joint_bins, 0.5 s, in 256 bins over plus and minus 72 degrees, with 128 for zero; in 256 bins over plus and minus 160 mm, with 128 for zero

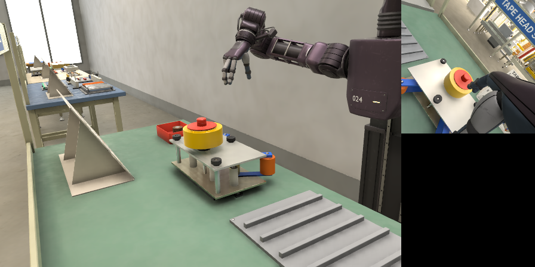R joints 129 78 -98 127 94 -79 34, 402 -249 292, 0 0 -100, 96 27 0, 81, tips 13 -11 103, 20 88 105, 6 90 105, -9 34 55, -18 33 50. Torso joints 659. Base. Camera 968 615 445, -42 -86 -30, -89 46 -7

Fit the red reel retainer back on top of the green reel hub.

done
